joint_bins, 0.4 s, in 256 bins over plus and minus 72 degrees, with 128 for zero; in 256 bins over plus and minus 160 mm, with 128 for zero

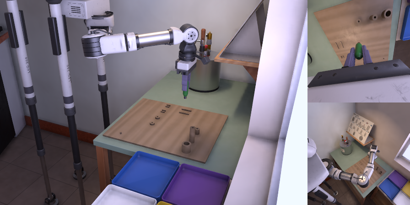R joints 66 98 -83 100 -81 95 36, 731 -130 214, 0 0 -100, 0 -100 0, 21. Torso joints 666. Base. Camera 1095 -1257 741, -37 81 -46, 91 41 0

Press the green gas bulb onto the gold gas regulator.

121 135 136 143 138 130 151 20 128 128 128 128
